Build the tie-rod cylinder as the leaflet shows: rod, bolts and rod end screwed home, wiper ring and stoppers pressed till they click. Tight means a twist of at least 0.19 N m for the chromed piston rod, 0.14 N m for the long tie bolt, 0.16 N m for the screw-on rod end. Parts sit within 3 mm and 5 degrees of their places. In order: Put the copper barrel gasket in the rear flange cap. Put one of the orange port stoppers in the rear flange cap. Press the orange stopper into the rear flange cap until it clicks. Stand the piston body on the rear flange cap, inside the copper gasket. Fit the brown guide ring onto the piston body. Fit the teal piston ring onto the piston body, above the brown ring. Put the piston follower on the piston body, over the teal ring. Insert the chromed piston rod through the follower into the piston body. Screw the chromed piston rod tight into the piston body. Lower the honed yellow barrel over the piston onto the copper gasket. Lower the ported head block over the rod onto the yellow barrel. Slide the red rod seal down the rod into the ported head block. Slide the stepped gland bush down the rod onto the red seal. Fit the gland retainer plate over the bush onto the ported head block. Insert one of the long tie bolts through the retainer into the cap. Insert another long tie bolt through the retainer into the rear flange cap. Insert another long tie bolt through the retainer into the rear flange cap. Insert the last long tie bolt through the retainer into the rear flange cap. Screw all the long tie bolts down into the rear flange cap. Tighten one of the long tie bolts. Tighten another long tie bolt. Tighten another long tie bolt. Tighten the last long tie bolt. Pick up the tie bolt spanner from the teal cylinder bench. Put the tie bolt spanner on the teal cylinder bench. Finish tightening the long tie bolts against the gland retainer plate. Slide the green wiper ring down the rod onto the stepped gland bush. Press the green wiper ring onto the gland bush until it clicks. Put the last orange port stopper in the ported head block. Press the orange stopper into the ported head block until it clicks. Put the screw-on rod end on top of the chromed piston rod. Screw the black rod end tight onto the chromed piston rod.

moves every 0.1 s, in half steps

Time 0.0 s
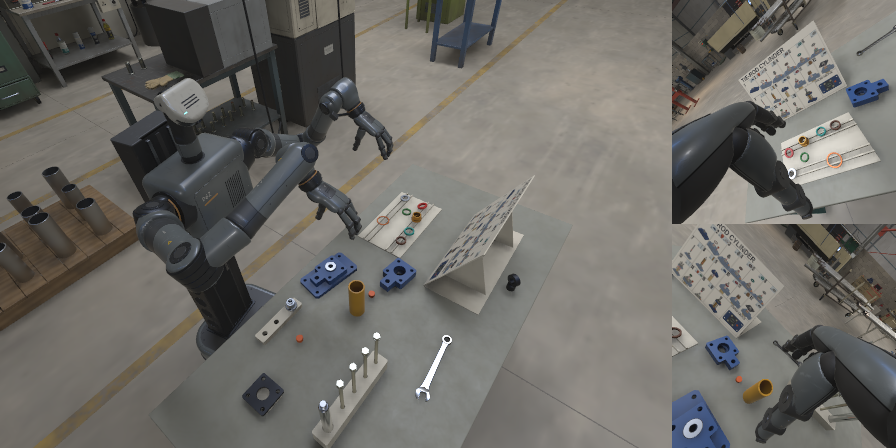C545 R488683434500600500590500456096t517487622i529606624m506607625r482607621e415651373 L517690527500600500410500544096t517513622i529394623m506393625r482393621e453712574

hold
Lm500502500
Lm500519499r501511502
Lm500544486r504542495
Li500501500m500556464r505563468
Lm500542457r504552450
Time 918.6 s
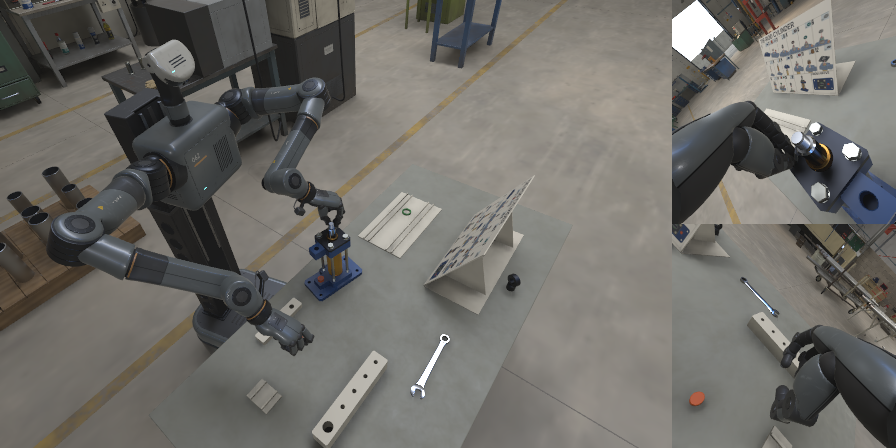C545 R456727367500600500592500460014t517526608i526567609m506544575r487541567e354638382 L482709459505600501406506467000t517460624i524446625m506443626r487460567e472642538

Lt501491497i500505498m500509497r500500497
Lm500510497
Lr500500497
L498514500m500508497
L497508496498500502500t500504500i500503498m500501497r500499500
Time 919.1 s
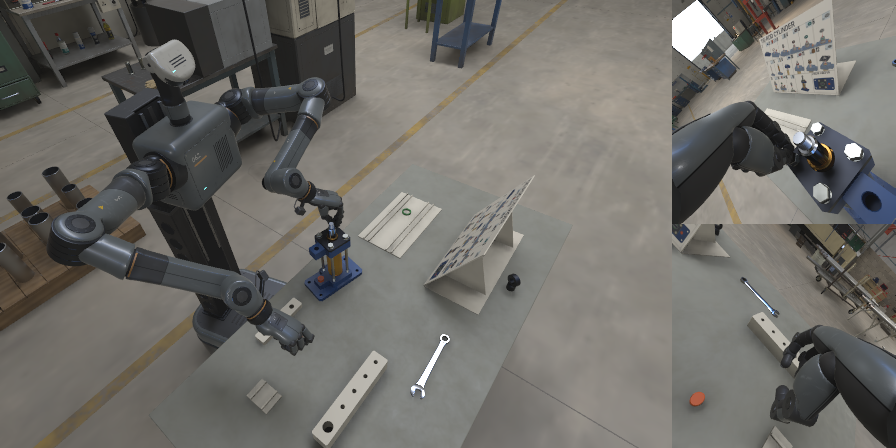C545 R456727367500600500592500460014t517526608i526567609m506544575r487541567e354638382 L482709460505600501406506467000t519452622i524442626m506451624r487460563e472642538

L501504496496500503500t498514502i500495499m500489500r500500503
L508504500494500501500t498518502i501493499m500483502r500500504
L504504501492500502500t499515502i501492500
L498504502494500501500m500489502
L498506502496500503500i500499500m500491502
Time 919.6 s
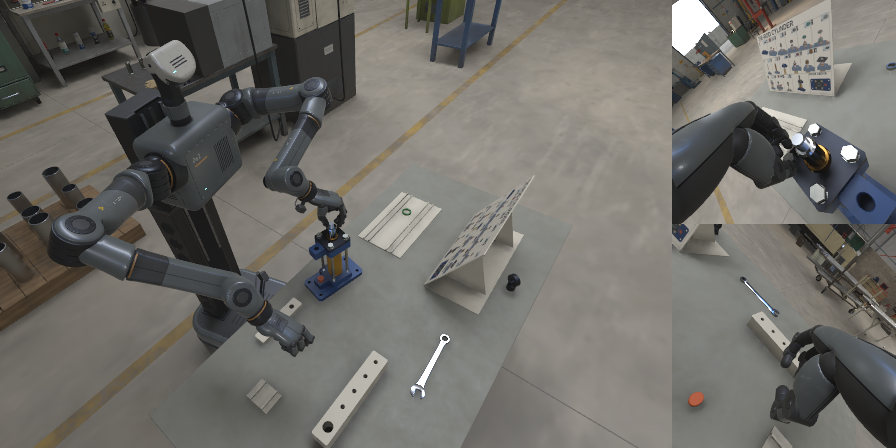C545 R456727367500600500592500460014t517526608i526567609m506544575r487541567e354638382 L482710459504600497406503467018t517470624i525435625m506437624r487460567e473642540

L502508500t500501500m500497501
L502508500m500501500
L500508500
L498506500
hold
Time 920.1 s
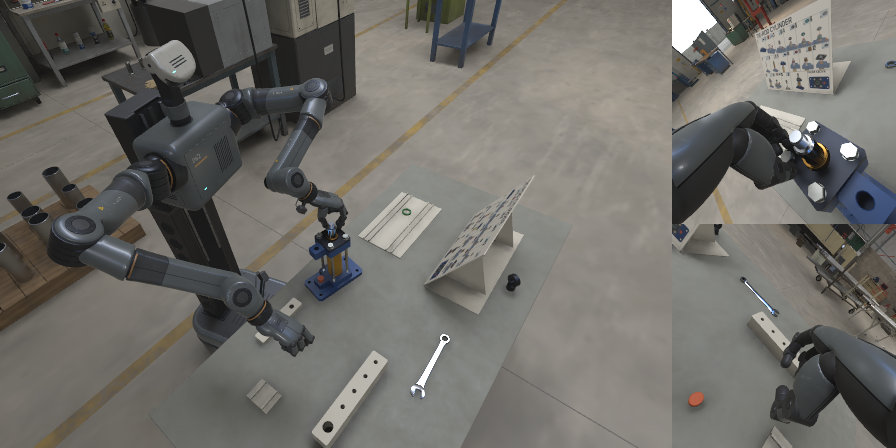C545 R456727367500600500592500460014t517526608i526567609m506544575r487541567e354638382 L482711459503600496406501467020t517471624i525435625m506434625r487460567e473643541

L500508500
hold
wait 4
Lt500497500i500504500m500503500
Lt500495500i499506500m500506500
Lt500495500
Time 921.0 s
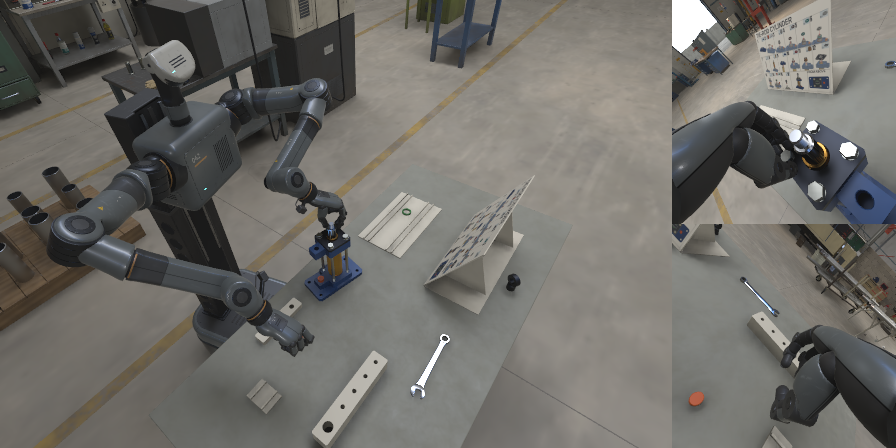C545 R456727367500600500592500460014t517526608i526567609m506544575r487541567e354638382 L482712459503600495406501467016t517469624i525437625m506437625r487460567e473643541

Lt500495500i499507500m500506500
Lt500495500i499508499m500506500
L500510498t500495500i499509499m500506500
Lt500494499i500506498m500506499
Lt500493499m500500499
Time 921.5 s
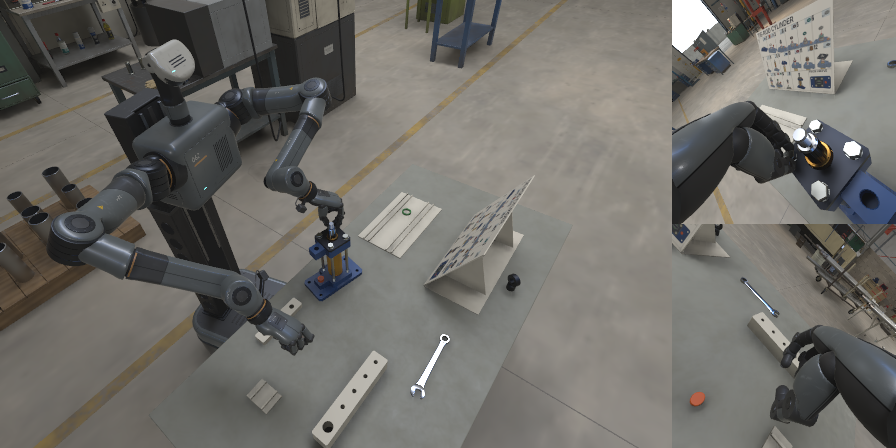C545 R456727367500600500592500460014t517526608i526567609m506544575r487541567e354638382 L482711460503600496406502467004t516464624i525440626m506446625r487460567e473643541

hold
Lt501497499i499508498m500502499
Lt502493498i499511498m500505499r500500498
R503504495 Lt503492497i499512497m500506498r500500497
L503508493t503494498i499509497m500502499
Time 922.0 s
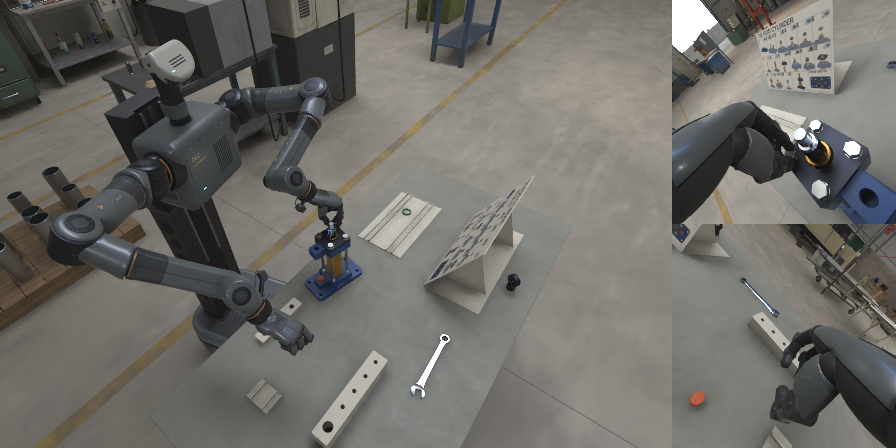C545 R456726367500600500592500460014t517526608i526567609m506544575r487541567e354638382 L482710460504600495406502467000t516459622i524442626m506450623r487460565e473643541

R504504497 L505510493t502502500i500503498m500494500r500500501
Lt500511502i501493500m500487502
Lt499513502i501492500m500485503r500500502
Lt499514502i501492500m500484504
L503514495t500507501m500483506
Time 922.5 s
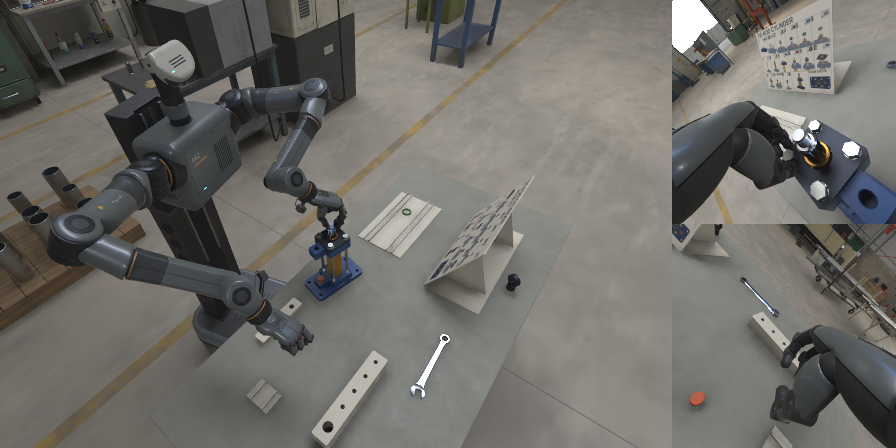C545 R456727367500600500592500460014t517526608i526567609m506544575r487541567e354638382 L482711460503600496406502467015t517470623i525436624m506439623r487460566e473643541

Lt500502500i500499500m500494502
R500500498 L500508500t501499500m500501500
Li500501500m500504499
R502500502 Lt500499500i500501500
Li500500501
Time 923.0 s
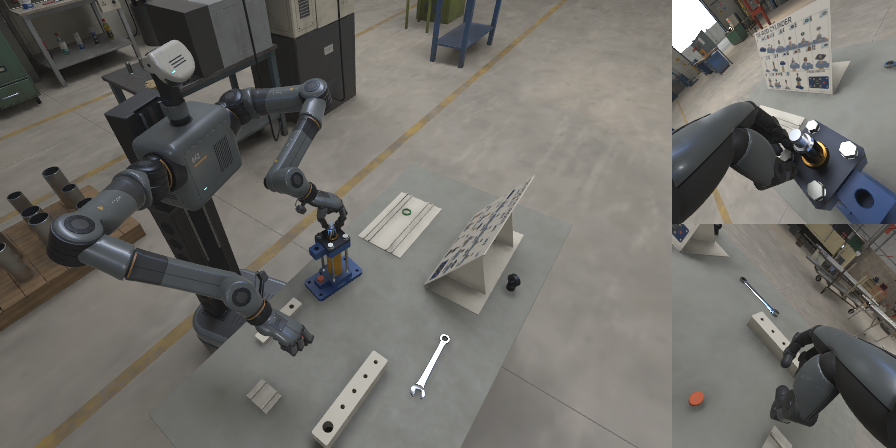C545 R456727367500600500592500460014t517526608i526567609m506544575r487541567e354638382 L482712459503600495405501467019t517471623i525436624m506435625r487460566e473643541

L502508502t500496499i500501500m500502499
Lt501491498i500504499m500505498r500500497
R500500498 L500508500t502482495i499509497m500509497
Lt503472489i499514495m500514494r500500497
Lt504469484i499517493m500516492r500500497
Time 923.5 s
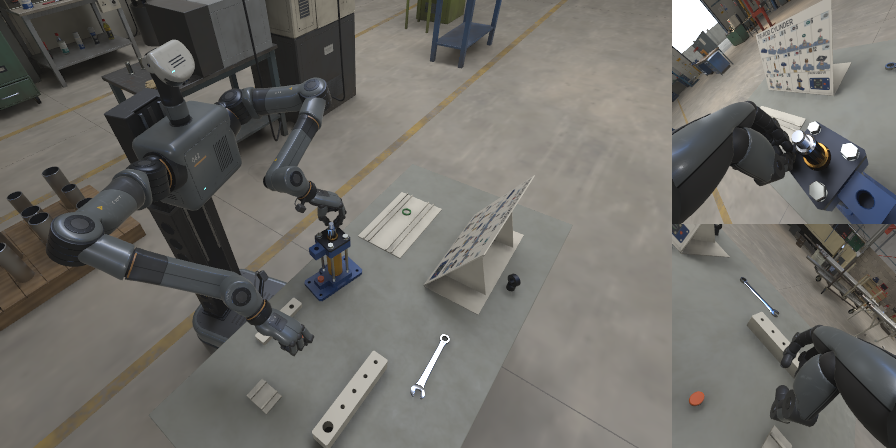C545 R456727367500600500592500460014t517526608i526567609m506544575r487541567e354638382 L482711459504600495406502467000t518458620i525442623m506440623r487460564e473643541

Lt503475487i499514494m500515493r500500497
Lt502488493i499512495m500511495r500500497
Lt503491495i499509497m500507497r500500497
L499500496500500500500t503492496i499508497 B500500500
Lt503491496i499511496m500508497r500499498
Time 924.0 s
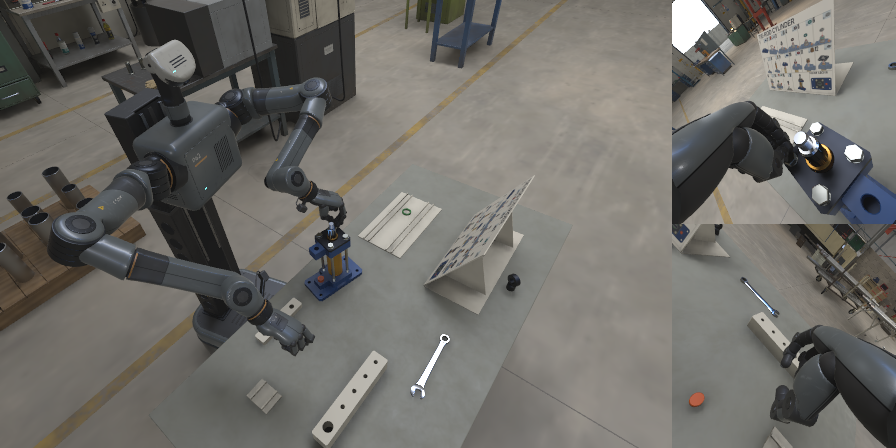C545 R457727367500600500592500461014t517526608i526567609m506544575r487541567e354638382 L483711460504600496406502467000t517447615i524443622m506446621r487460559e473643541

Li499512496r500499498
Lt503490496i499513496m500508497
L497500496t503490495r500499499
L497500496
L495494497t502500500i500505498m500501499r500500502
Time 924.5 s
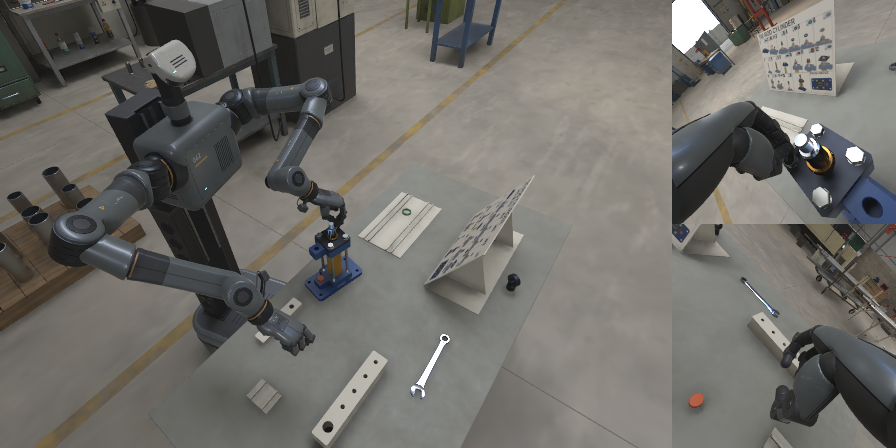C545 R457727367500600500592500461014t517526608i526567609m506544575r487541567e354638382 L484711460504600496406502467000t517447616i524444623m506448621r487458557e473643541

L495486497t500515505i500496500m500492502r500501505
L495480497t500525507i501491501m500487503r500501507
L496480499502500500500t499524507i501491501
L496484501506494497500m500493502r500501505
L496490501509490496500
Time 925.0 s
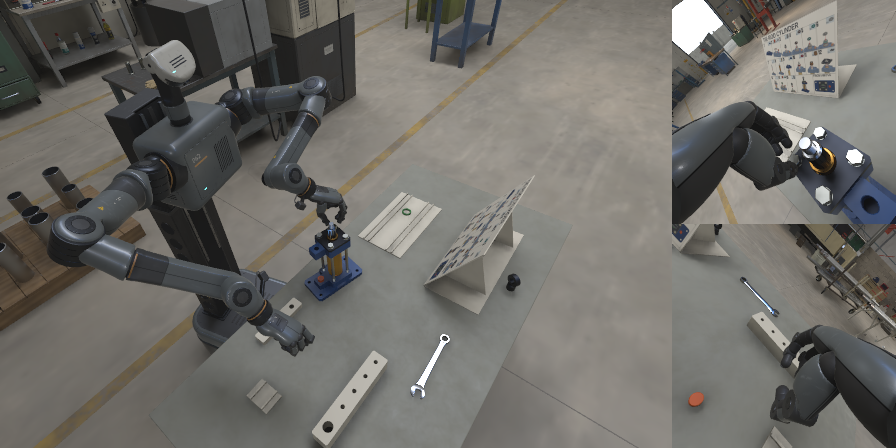C545 R456727367500600500592500460014t517526608i526567609m506544575r487541567e354638382 L482707460505600499407504464020t517471624i525434624m506435624r487460565e473641540

Lr500500502
hold
hold
hold
hold
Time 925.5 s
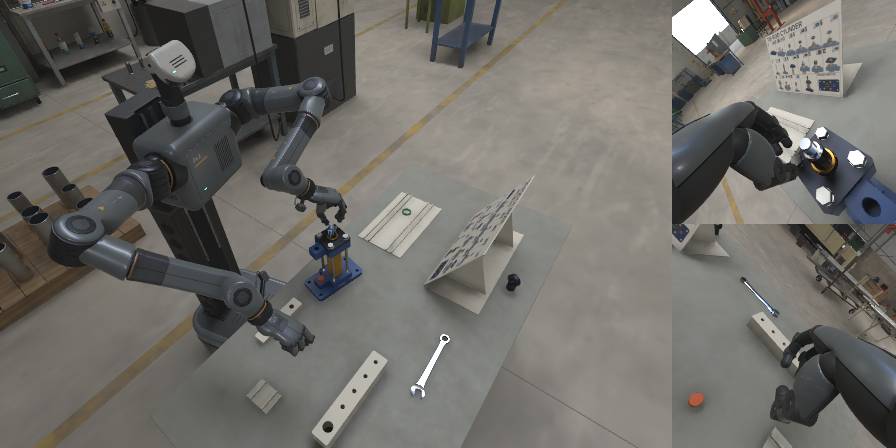C545 R456727367500600500592500460014t517526608i526567609m506544575r487541567e354638382 L482706460506600501407506463022t517472624i525434624m506434625r487460567e472641538

hold
Lt500505501i501493502m500504497
Lt500518502i502480503m500516484
Lt500531500i503470501m500522466
Lt500534497i503470497m500517461
Lt500524496i502480496m500504471
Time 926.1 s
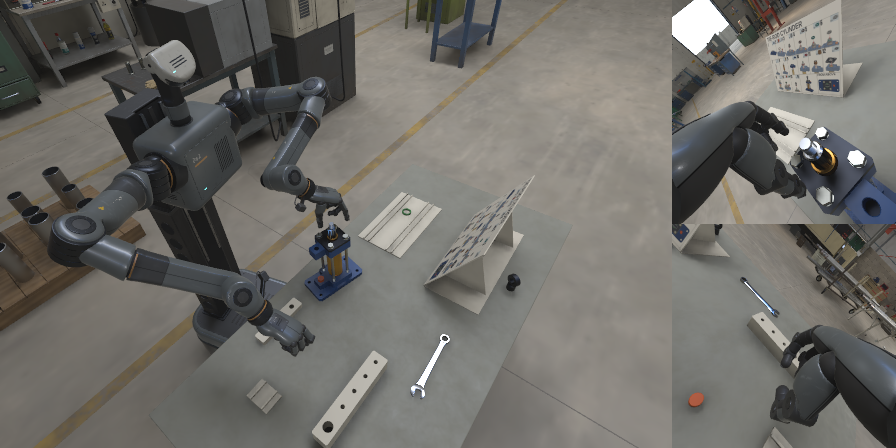C545 R457727367500600500592500461014t517526608i526567609m506544575r487541567e354638382 L482706460506600501407506463046t517495625i528409627m506454599r487460567e472641538

Lm500500484
Lm500500493
Lm500501496
Lm500500498
Lt500489502i499509502
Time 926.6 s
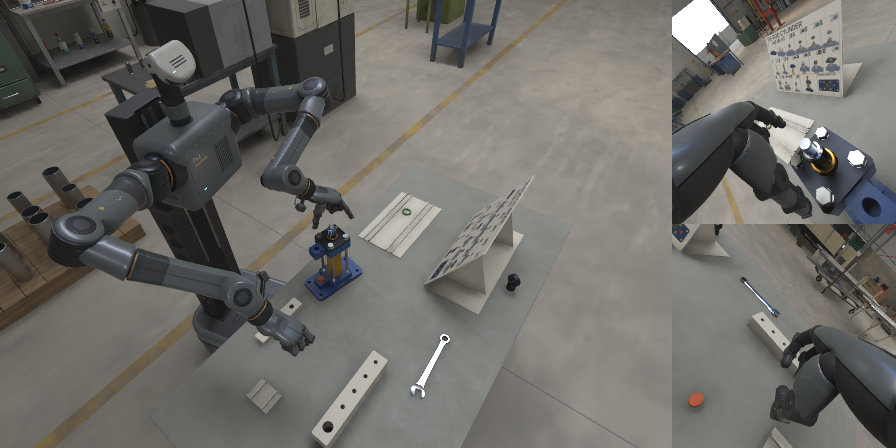C545 R457727367500600500592500461014t517526608i526567609m506544575r487541567e354638382 L482706460506600501407506463070t516512622i529395624m506456575r487460567e472641538

Lt501484500i499515501
Lt501483496i499515499
Lt500487491i499511495
Lt500488486i499510488
Lt500489489i499511486
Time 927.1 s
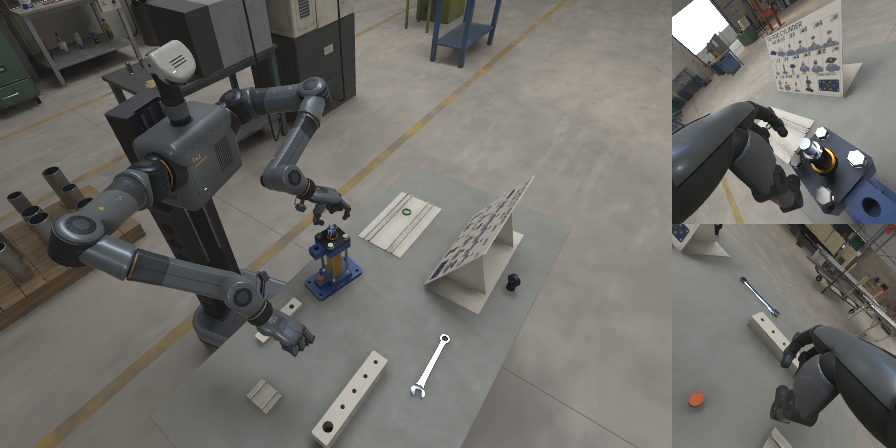C545 R457727367500600500592500461014t517526608i526567609m506544575r487541567e354638382 L482706460506600501407506463034t517487612i527418617m506456575r487460567e472641538

Lt500489493i499510489
Lt500490497i499510495
Lt500489499i499510499
Lt500497500i500505500
Li500505500
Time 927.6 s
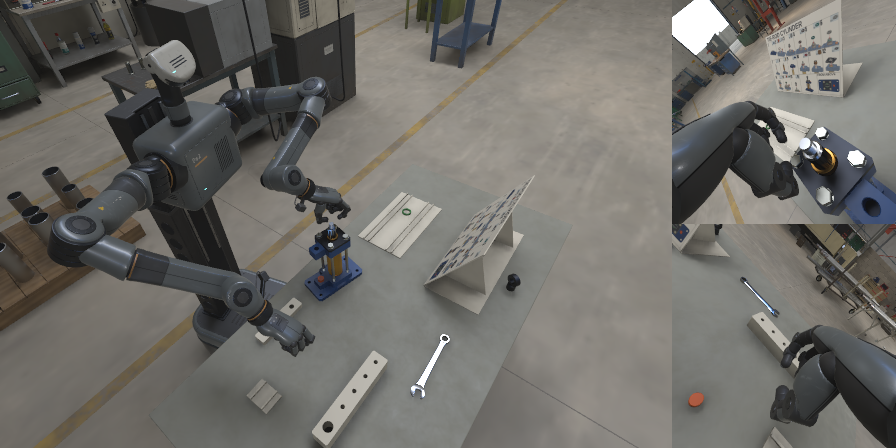C545 R457727367500600500592500461014t517526608i526567609m506544575r487541567e354638382 L482706460506600501407506463014t517475608i526432609m506456575r487460567e472641538

Lt500502500i500504500
Lt500499500
Lt500497500
Lt500499499i500502499
Lt501495498i500505498m500500498r500500498
Lt500499500i500500499m500500499r500500501
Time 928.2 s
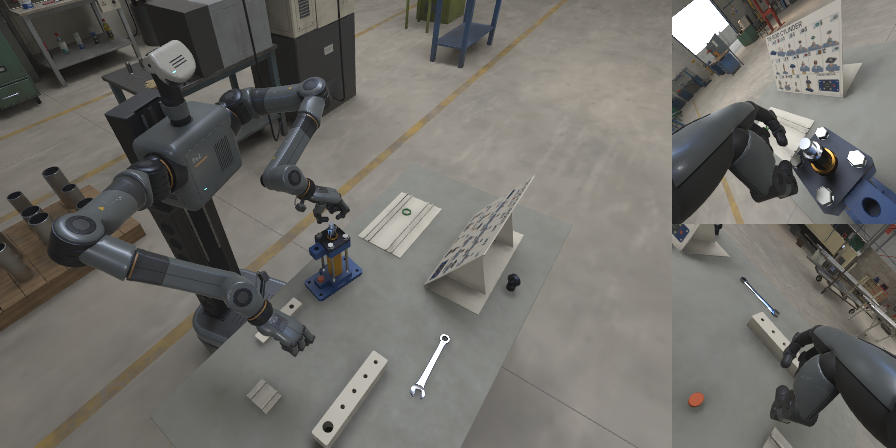C545 R457727367500600500592500461014t517526608i526567609m506544575r487541567e354638382 L482706460506600501407506463009t518472607i525438608m506456574r487460566e472641538

Lt500497499i500502499m500500499r500500499
Lt499500501i500497501m500500501r500500501
hold
Lt500501501
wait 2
L500504502
L500510502
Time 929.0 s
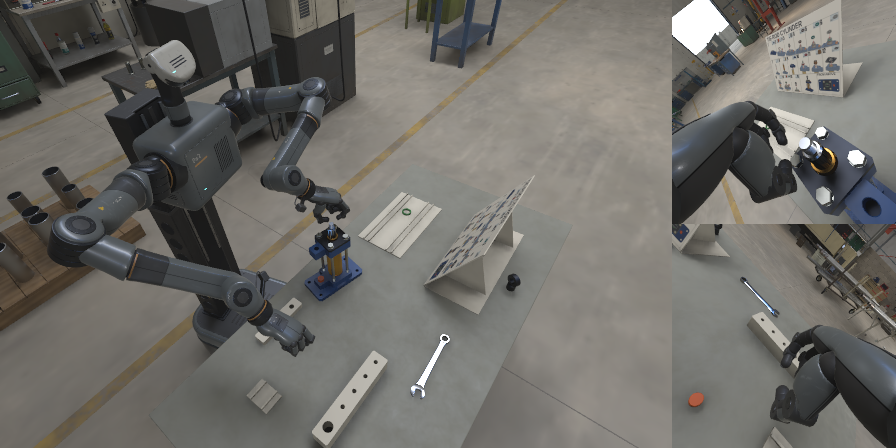C545 R457727367500600500592500461014t517526608i526567609m506544575r487541567e354638382 L482707460506600501407506463009t517472608i526436609m506456575r487460567e472641538

L500514500
L498516500
L498514500
L500512500
L500508500
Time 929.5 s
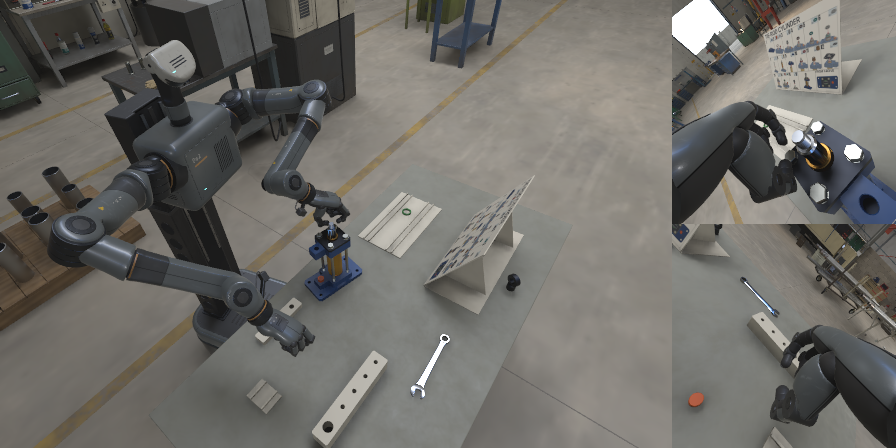C545 R457727367500600500592500461014t517526608i526567609m506544575r487541567e354638382 L482710460506600501407506463010t517472608i526436609m506456575r487460567e473643538

L500504500
hold
hold
L503504504501502504500
L505510505500506508500
L505512503499508506500
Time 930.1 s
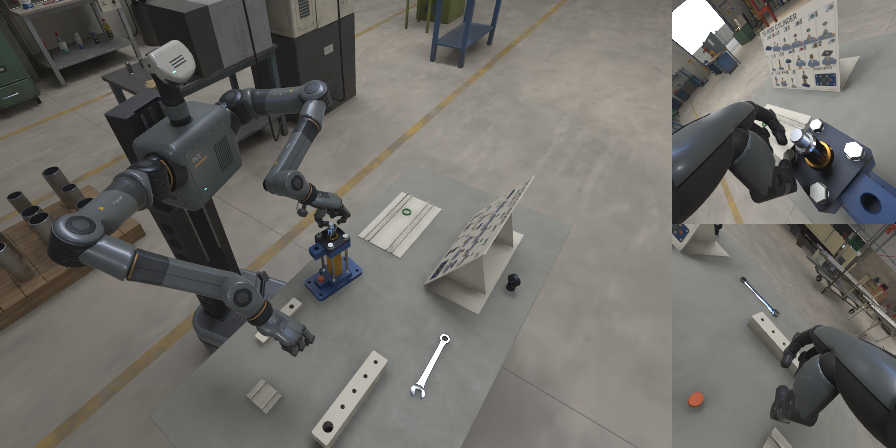C545 R456727367500600500592500461014t517526608i526567609m506544575r487541567e354638382 L483712461503600501406503465010t517472608i526436609m506456575r487460567e473644539

L502514502498508502500
L498514502500506500500
L498512500
L500508500
L500504500
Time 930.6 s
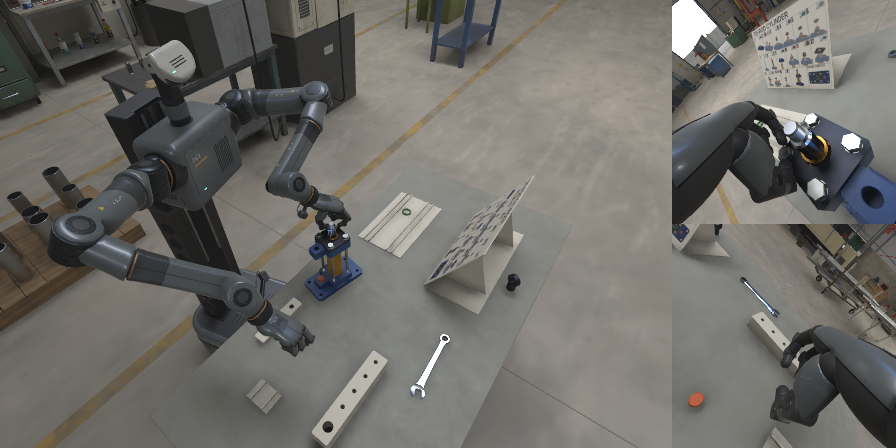C545 R457727367500600500592500461014t517526608i526567609m506544575r487541567e354638382 L483715461502600500405502469010t517472608i526436609m506456575r487460567e473645540

L500502500
hold
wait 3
L498500500t500499500
Lt500495500i500504501
L498502500
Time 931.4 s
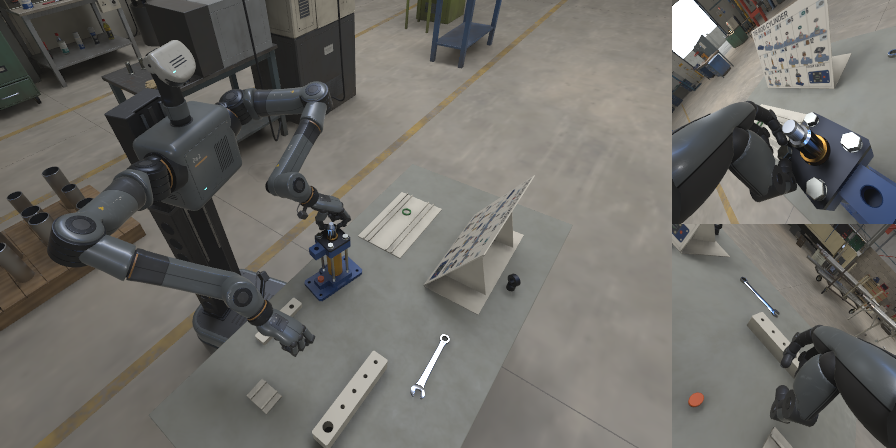C545 R457727367500600500592500461014t517526608i526567609m506544575r487541567e354638382 L483716461502600500405502469008t517471608i525436609m506456575r487460567e473646540

Li500505500
L500506500i500500499
hold
L498506500t500498500
Lt500497500
hold
Lt500497500i500500501
Lt500500501
Lt501499500i500503499
L502506502t501495498i499507497m500500497r500500497
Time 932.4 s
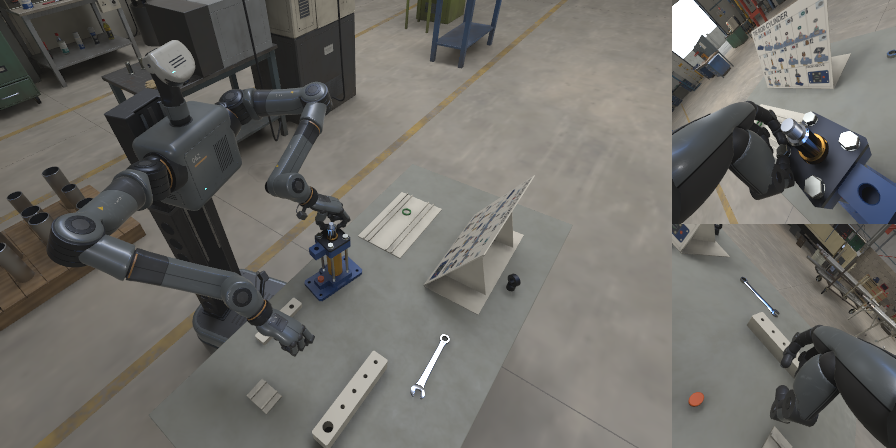C545 R456727367500600500592500461014t517526608i526567609m506544575r487541567e354638382 L482716460502600500405502469003t517466607i525436609m506456575r487460567e473646540

L502506502500504500500t502490495i499512494e501496504
L500506502500510500500t502487494i499514493m500500497r500500497e498490502
L502504502502512500500t502487494m500500497r500500497e499492504
L500500502502510500500m500500497r500500497
L500500502502510500500m500500497r500500497
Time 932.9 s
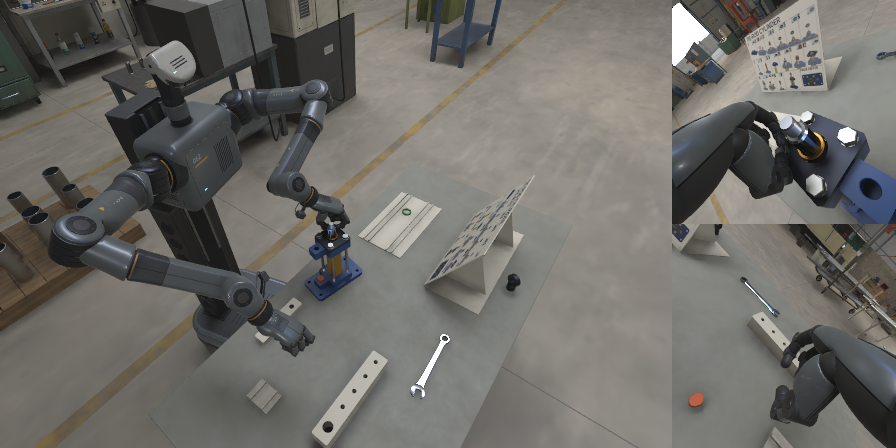C545 R457727367500600500592500460014t517526608i526567609m506544575r487541567e354638382 L483717460503600499403502476000t517462605i525442606m506456570r487459562e473645541

L498500502502512500500m500500497r500500497
Lt503489496i499510496m500500497
L500500502504502501500m500500497r500499497
Lm500500497
hold
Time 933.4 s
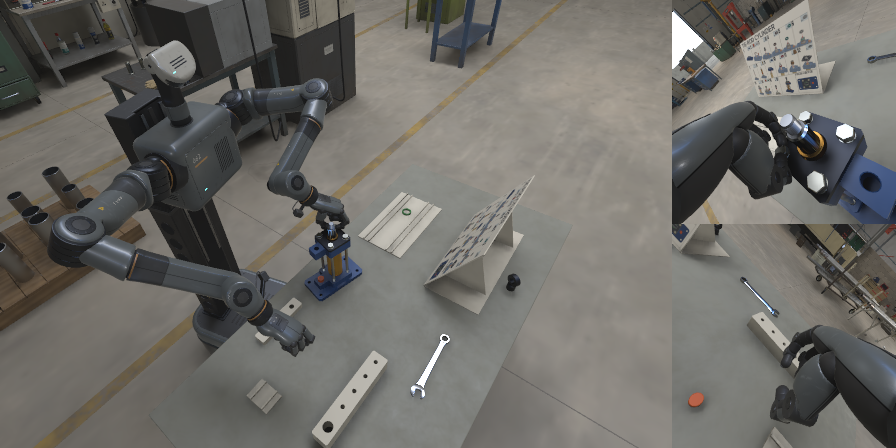C545 R457727367500600500592500460014t517526608i526567609m506544575r487541567e354638382 L483716460503600498402503481000t516462605i525442606m506456565r487459558e473644543

Li499511495m500499498r500499499
Lt503489495
Lr500499499
hold
Lt504488495
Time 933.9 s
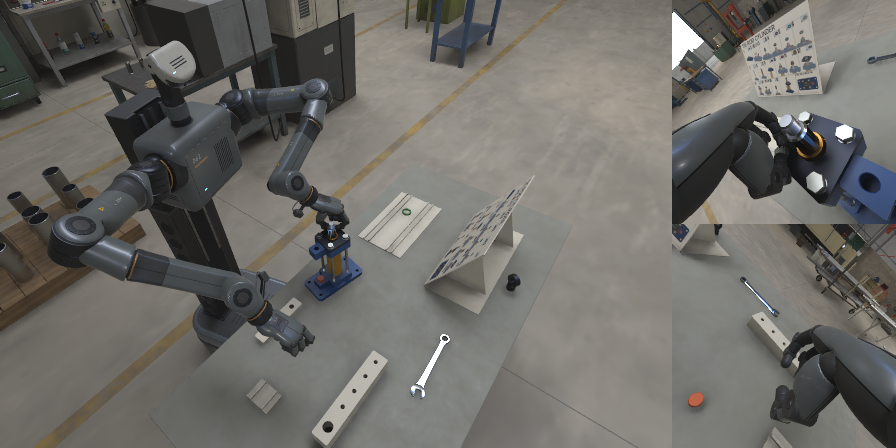C545 R457727367500600500592500460014t517526608i526567609m506544575r487541567e354638382 L483717460504600498402503481000t515462605i525443606m506455563r486457556e473644543

L499500504505502503500
L499502506505506503500
L499502506505508503500
L500500508507508503500
L499500506506508501500
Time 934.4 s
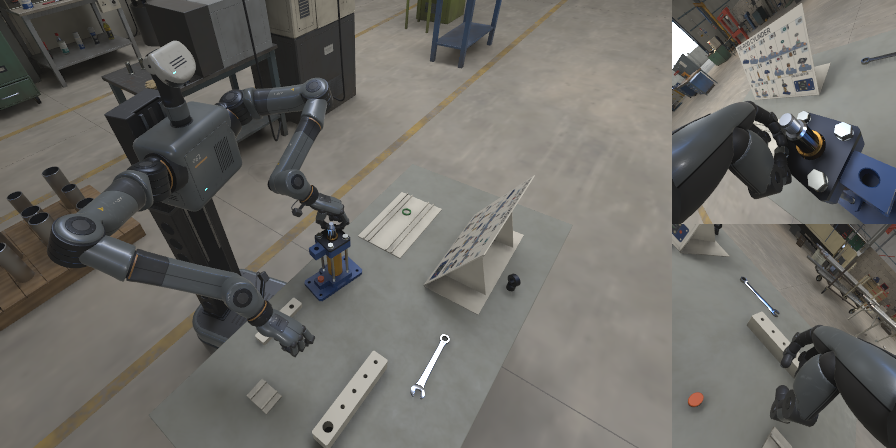C545 R457727367500600500592500460014t517526608i526567609m506544575r487541567e354638382 L483717460503600498401503486000t516462605i525443607m506455563r486457556e474644544

L501502506504508501500
hold
L501500506505502503500
hold
hold
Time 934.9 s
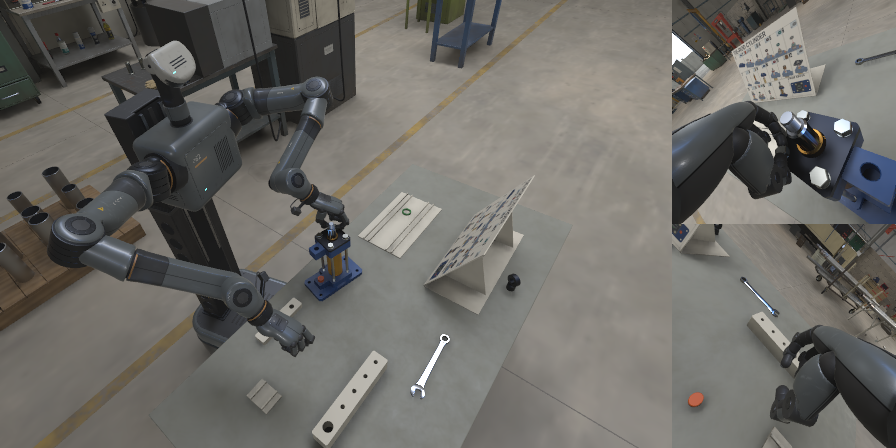C545 R457727367500600500592500461014t517526608i526567609m506544575r487541567e354638382 L483716460503600498401503490000t515462605i525443607m506455563r486457556e474644545

hold
hold
L501502506504504501500
L501502506504510501500
L501502506504512501500
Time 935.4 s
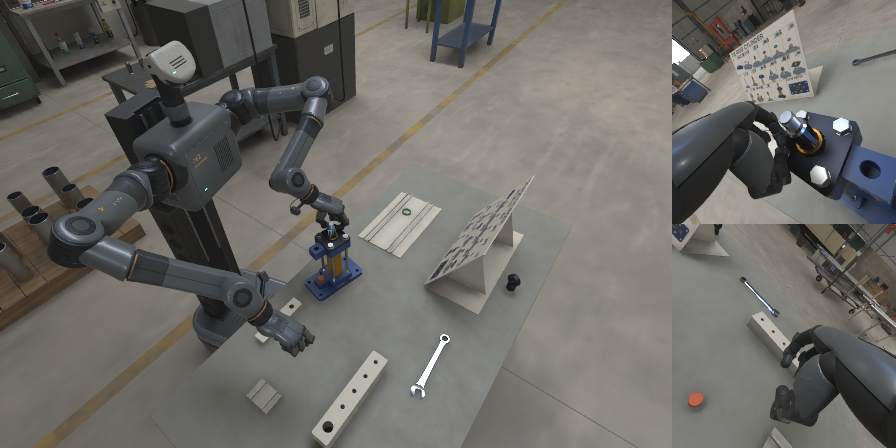C545 R457727367500600500592500461014t517526608i526567609m506544575r487541567e354638382 L483716460503600498400503492000t515462605i525443607m506455563r486457556e474644546

L501502506504512501500
L501502506504512501500
L501502506504512501500
hold
L501502506504502501500
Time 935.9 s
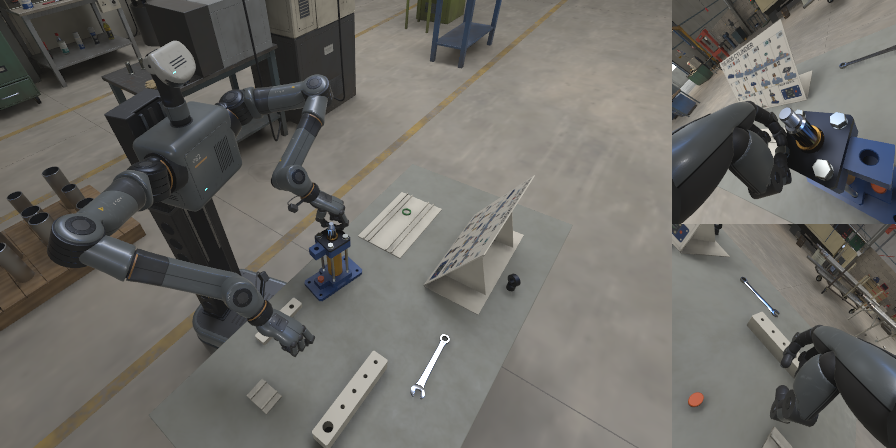C545 R456727367500600500592500461014t517526608i526567609m506544575r487541567e354638382 L483717460503600497400503503000t516462605i525443607m506455563r486457556e474644549

hold
hold
hold
hold
L501502504504506501500
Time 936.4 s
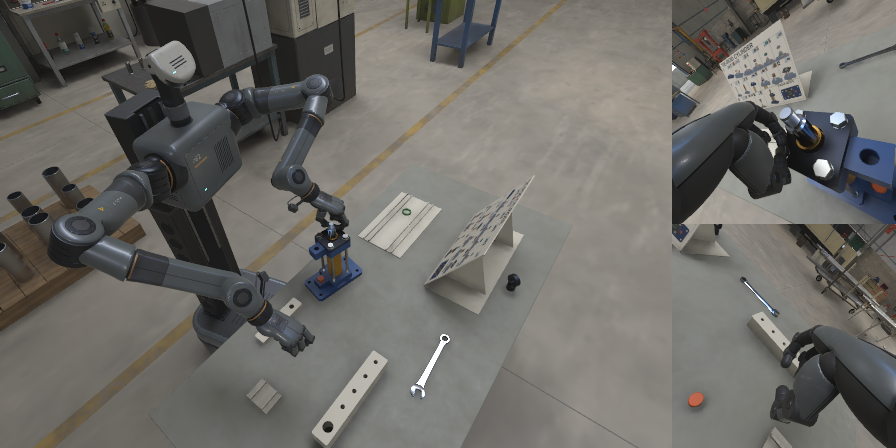C545 R456727367500600500592500461014t517526608i526567609m506544575r487541567e354638382 L483717460503600498400503503000t515462605i525443607m506455563r486457556e474644549

L501502504504510501500
L503502504504512501500
L503502504504512501500
L503502504504512499500
L503502506504512499500
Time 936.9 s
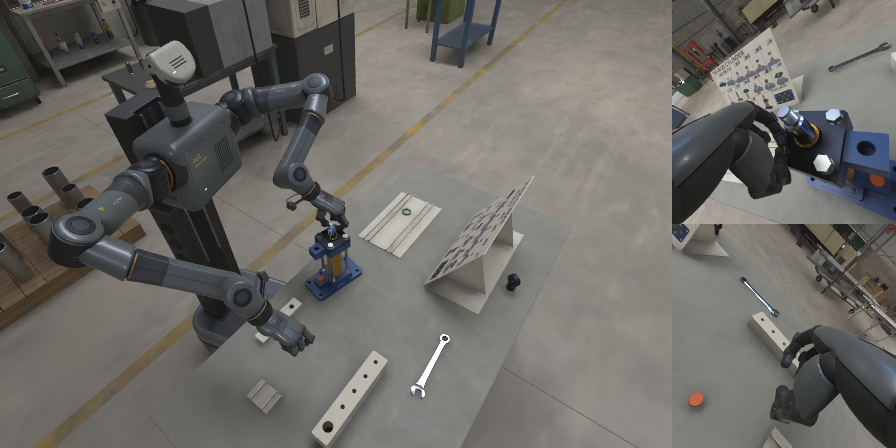C545 R456727367500600500592500461014t517526608i526567609m506544575r487541567e354638382 L483717460502600498401503513000t515462605i525443607m506455563r486457556e474644552

hold
hold
hold
hold
hold
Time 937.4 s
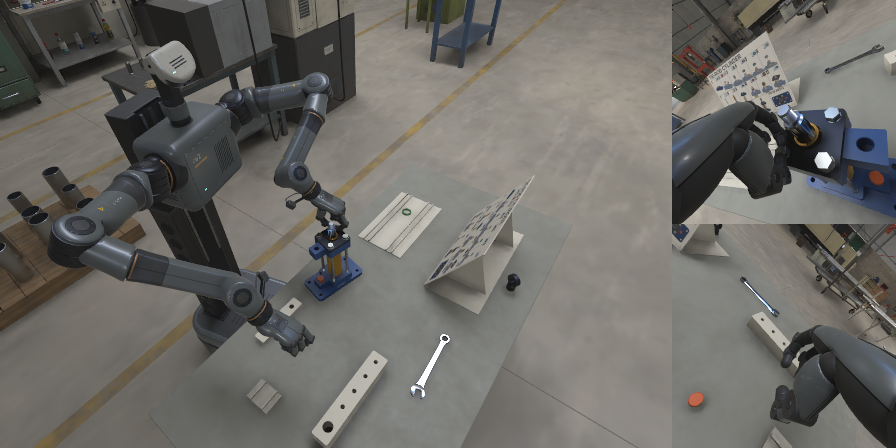C545 R456727367500600500592500461014t517526608i526567609m506544575r487541567e354638382 L483717460502600497402503517000t515462605i525443607m506455563r486457556e474644553

hold
L503502504504506501500
L503502504504510499500
L503502506504512499500e500492508
L503502506504512499500
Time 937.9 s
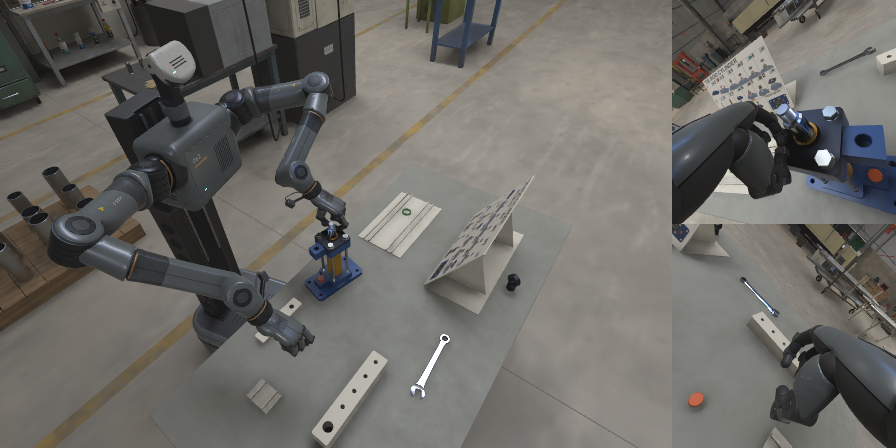C545 R456727367500600500592500461014t517526608i526567609m506544575r487541567e354638382 L483717460502600497403503523000t515462605i525443607m506455563r486457556e474643555

L503500506504512501500
L503500504506512501500
L503502504504508499500
hold
hold
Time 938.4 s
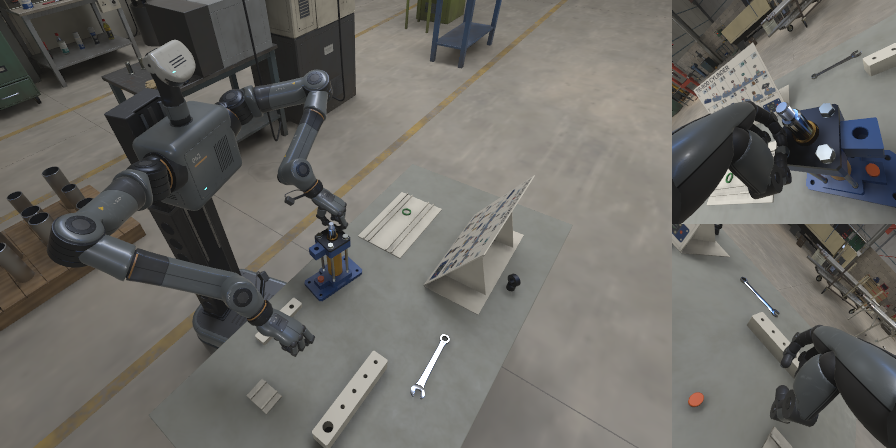C545 R456727367500600500592500461014t517526608i526567609m506544575r487541567e354638382 L483717460502600496405503531000t516462605i525443607m506455563r486457556e474643557

hold
hold
hold
L503500504506506499500
L503500504506510499500
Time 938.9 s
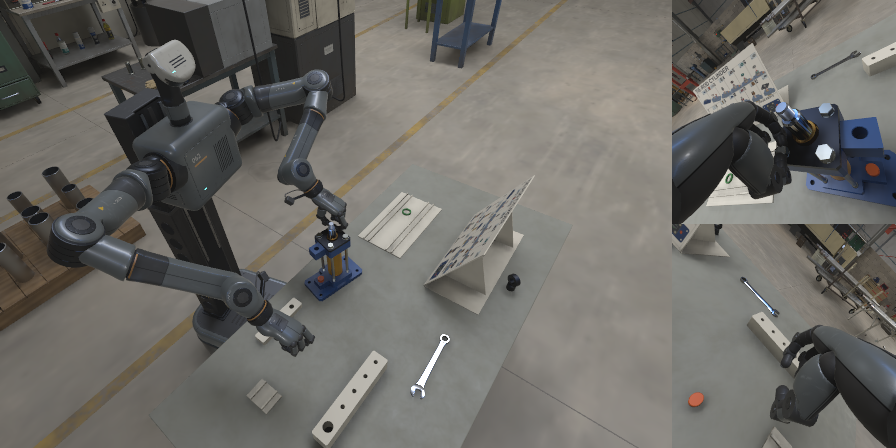C545 R456727367500600500592500461014t517526608i526567609m506544575r487541567e354638382 L483717460502600497406503533000t515462605i525443607m506455563r486457556e474643557

L503502504504512499500
L503502504504512499500
L503500504504512499500
L503500504504512499500
hold
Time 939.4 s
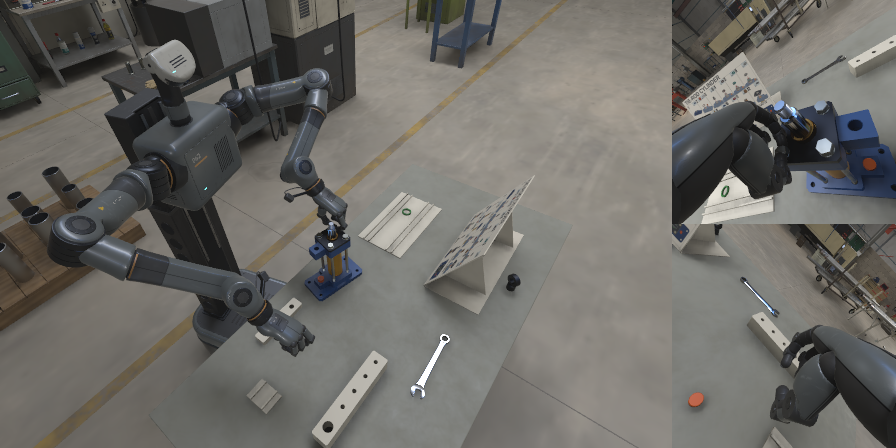C545 R457727367500600500592500461014t517526608i526567609m506544575r487541567e354638382 L483717460502600496410503543000t516462605i525443607m506455563r486457556e473643560

hold
hold
hold
hold
hold
